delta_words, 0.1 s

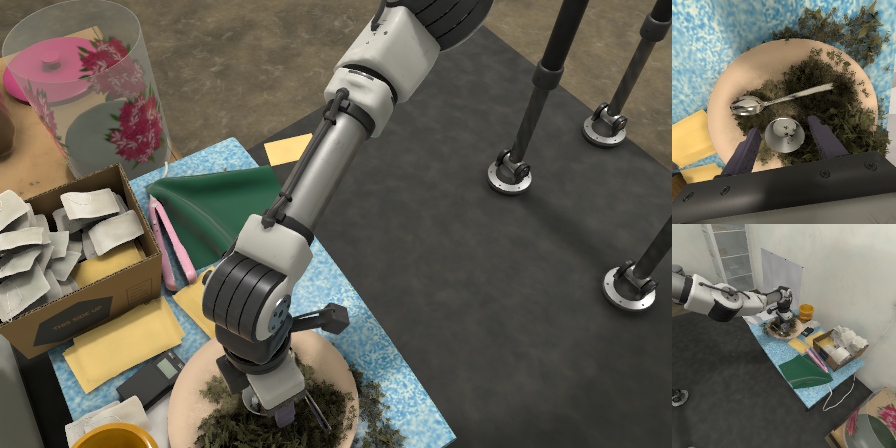R -84 700 267, -1 100 -1, 53 0 -85, 66. Camera 737, 0 81 59, 100 1 0

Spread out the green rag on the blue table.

R up 1
